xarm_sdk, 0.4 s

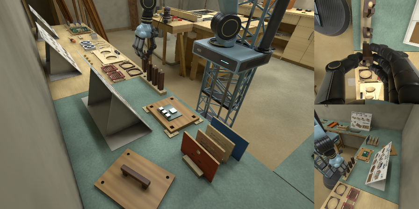R 495 -176 168, 8 0 -100, 100 4 8, 21, tips 0 -21 176, 30 15 177, 0 23 179, -30 14 177. Base. Camera 949 692 554, -42 -67 -62, -85 52 2
arm.set_servo_cartesian([495.4, -176.4, 168.0, 175.3, 0.2, 92.3])
arm.set_gripper_position(115)
arm.move_thumb(0.0, -21.1, 175.6)
arm.move_index(30.3, 14.5, 176.6)
arm.move_middle(0.0, 22.8, 178.8)
arm.move_ring(-30.3, 14.5, 176.6)
base.move(0.0, 0.0, 0.0)

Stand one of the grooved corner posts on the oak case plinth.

arm.set_servo_cartesian([495.8, -176.6, 173.0, 175.4, 0.2, 92.3])
arm.set_gripper_position(30)
arm.move_thumb(0.0, -15.6, 173.6)
arm.move_index(30.3, 15.5, 176.6)
arm.move_middle(0.0, 12.1, 175.1)
arm.move_ring(-30.3, 15.5, 176.6)
base.move(0.1, 0.0, 0.0)
